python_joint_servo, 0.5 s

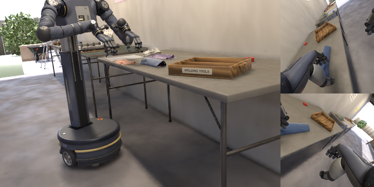R joints 50 41 -71 121 21 -82 76, 500 -108 918, 9 7 -99, 100 -1 9, 57, tips 15 10 124, 21 83 125, 4 83 126, -13 83 121, -27 86 109. L joints 24 25 -40 121 9 -89 48, 500 102 919, 9 -7 -99, -100 0 -9, 57, tips 15 -11 125, 21 -83 126, 4 -83 126, -13 -83 122, -28 -86 109. Torso joints 736. Base. Camera 1811 -1297 1086, -65 72 -25, 75 66 -8
right.servo_j([0.872, 0.714, -1.240, 2.119, 0.363, -1.425, 1.321])
right.gripper.move(0.057)
right.move_thumb(0.015, 0.010, 0.124)
right.move_index(0.021, 0.083, 0.125)
right.move_middle(0.004, 0.083, 0.126)
right.move_ring(-0.013, 0.083, 0.121)
right.move_little(-0.027, 0.086, 0.109)
left.servo_j([0.425, 0.435, -0.699, 2.114, 0.154, -1.554, 0.844])
left.gripper.move(0.057)
left.move_thumb(0.015, -0.011, 0.125)
left.move_index(0.021, -0.083, 0.126)
left.move_middle(0.004, -0.083, 0.126)
left.move_ring(-0.013, -0.083, 0.122)
left.move_little(-0.028, -0.086, 0.109)
torso.move(0.736)
base.move(0.000, 0.000, 0.000)

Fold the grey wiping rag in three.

right.servo_j([0.873, 0.712, -1.239, 2.109, 0.366, -1.419, 1.317])
right.gripper.move(0.058)
right.move_middle(0.004, 0.082, 0.126)
right.move_ring(-0.013, 0.084, 0.122)
left.servo_j([0.428, 0.434, -0.698, 2.105, 0.157, -1.550, 0.842])
left.move_index(0.021, -0.082, 0.126)
left.move_middle(0.004, -0.082, 0.126)
base.move(-0.123, 0.000, 0.000)
